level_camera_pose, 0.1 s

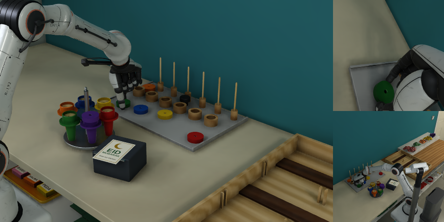R -158 748 1611, 9 100 1, 1 -1 100, 31, tips 21 30 176, 22 102 177, 9 62 105, -14 57 93, -30 55 84. Base. Camera 779, 0 44 90, 100 0 0
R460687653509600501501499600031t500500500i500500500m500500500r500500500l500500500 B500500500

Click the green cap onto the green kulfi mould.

R460687653509600501501499600012t502525495i502478495m500499495r500500496l501500496
